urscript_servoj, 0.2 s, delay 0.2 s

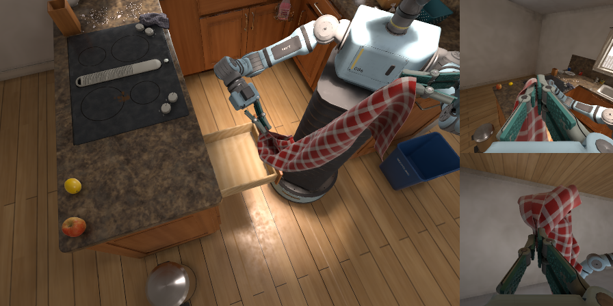R joints 41 48 90 103 -85 -42, 482 -258 1268, 43 83 -37, -89 46 0, 3. L joints 101 1 53 82 -96 163, 472 -7 1596, 10 -98 -14, -98 -12 14, 2. Torso joints 472. Camera 923 -159 1970, -39 -20 -90, -45 89 0
servoj([0.7157, 0.8303, 1.5766, 1.8056, -1.4864, -0.7311]) # right
rq_move(250) # right
servoj([1.7688, 0.0186, 0.9281, 1.4359, -1.6701, 2.8371]) # left
rq_move(251) # left
set_torso([0.472])

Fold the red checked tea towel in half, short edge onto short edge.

servoj([0.5498, 0.8036, 1.7140, 1.7351, -1.3589, -0.7142]) # right
rq_move(254) # right
servoj([1.8006, 0.0090, 0.9128, 1.4305, -1.6316, 2.8501]) # left
rq_move(255) # left
